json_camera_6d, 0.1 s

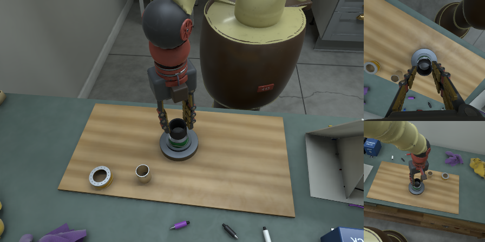R -12 3 647, 5 60 80, 92 -33 19, 46. Camera 633, -5 -60 -80
{"arm": {"position": [-0.012, 0.003, 0.647], "rotation": [-0.379, -0.727, 0.572, 0.924, -0.330, 0.194], "gripper": 0.046}}

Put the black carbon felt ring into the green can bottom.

{"arm": {"position": [-0.012, 0.006, 0.652], "rotation": [-0.379, -0.727, 0.573, 0.924, -0.330, 0.193], "gripper": 0.036}}
